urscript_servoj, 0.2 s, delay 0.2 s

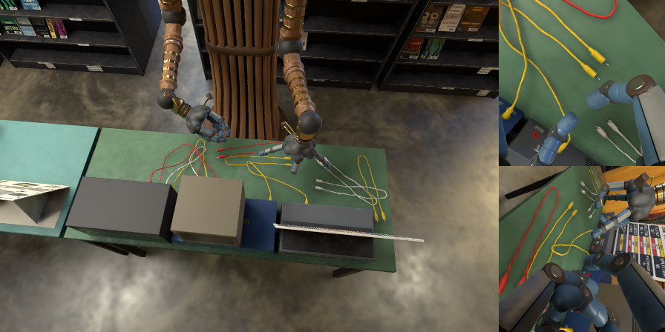R joints -20 -20 15 106 71 -66 -25, 471 -10 952, 30 86 -40, 87 -8 49, 0, tips 0 17 154, 17 0 179, 0 -24 111, -18 0 179. L joints 74 -2 -63 104 4 -100 -15, 542 292 891, 7 -8 -99, -99 8 -8, 25, tips 0 22 163, 145 0 158, 0 -22 163, -146 0 157. Torso joints 588. Base. Camera 1105 189 2061, -41 -7 -91, -10 99 -3
servoj([-0.3441, -0.3481, 0.2572, 1.8491, 1.2321, -1.1498, -0.4353]) # right
rq_move(255) # right
set_thumb([0.000, 0.017, 0.154]) # right
set_index([0.017, 0.000, 0.179]) # right
set_middle([0.000, -0.024, 0.111]) # right
set_ring([-0.018, 0.000, 0.179]) # right
servoj([1.2951, -0.0353, -1.0988, 1.8196, 0.0658, -1.7473, -0.2668]) # left
rq_move(222) # left
set_thumb([0.000, 0.022, 0.163]) # left
set_index([0.145, 0.000, 0.158]) # left
set_middle([0.000, -0.022, 0.163]) # left
set_ring([-0.146, 0.000, 0.157]) # left
set_torso([0.588])
set_base([0.000, 0.000, 0.0000])

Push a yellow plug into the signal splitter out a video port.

set_thumb([0.000, 0.019, 0.152]) # right
set_index([0.017, 0.001, 0.179]) # right
set_middle([0.000, -0.026, 0.113]) # right
set_ring([-0.018, 0.001, 0.179]) # right
servoj([1.1994, -0.0992, -0.9570, 1.8107, -0.0762, -1.7493, -0.2036]) # left
set_index([0.146, 0.000, 0.158]) # left
set_ring([-0.145, 0.000, 0.158]) # left
set_base([0.000, 0.000, 0.0001])
